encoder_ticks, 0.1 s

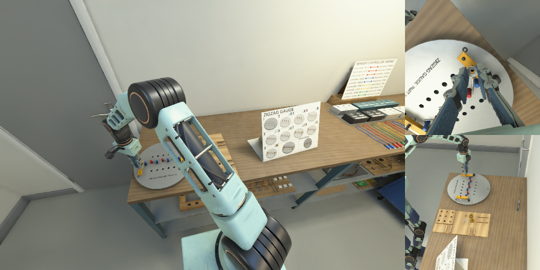R joints -32 48 11 81 -11 51 76, 485 370 72, 0 1 -100, 50 87 1, 18. Torso joints 441. Base. Camera 1 118 694, 71 -14 -69, -20 -98 0
1687,2598,2179,2968,1925,2634,2912,18,441,0,0,2048

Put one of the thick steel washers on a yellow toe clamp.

1683,2606,2176,2964,1923,2633,2914,9,441,0,0,2048
